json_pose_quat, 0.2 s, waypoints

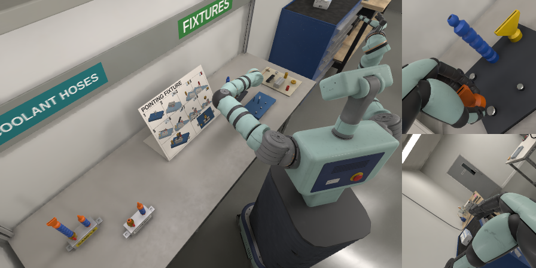R 502 -330 516, 98 8 17, 10 -99 -8, 81, tips 13 -10 103, 18 89 104, 3 90 105. L 619 183 56, 0 -1 -100, -69 -73 1, 14, tips 13 -25 104, 20 -53 105, 5 -52 105. Base. Camera -349 591 982, 61 -13 -78, -21 -98 0
{"right": {"position": [0.502, -0.330, 0.516], "rotation": [0.064, -0.644, -0.002, -0.762], "gripper": 0.081, "thumb": [0.013, -0.010, 0.103], "index": [0.018, 0.089, 0.104], "middle": [0.003, 0.090, 0.105]}, "left": {"position": [0.619, 0.183, 0.056], "rotation": [0.003, 0.929, -0.369, 0.000], "gripper": 0.014, "thumb": [0.013, -0.025, 0.104], "index": [0.020, -0.053, 0.105], "middle": [0.005, -0.052, 0.105]}, "base": [0.000, 0.000, 0.000]}

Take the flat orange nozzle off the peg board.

{"right": {"position": [0.501, -0.331, 0.516]}, "left": {"position": [0.630, 0.183, 0.101], "rotation": [0.003, 0.919, -0.393, 0.000], "gripper": 0.000, "thumb": [0.015, -0.041, 0.100], "index": [0.019, -0.046, 0.102], "middle": [0.005, -0.044, 0.102]}}
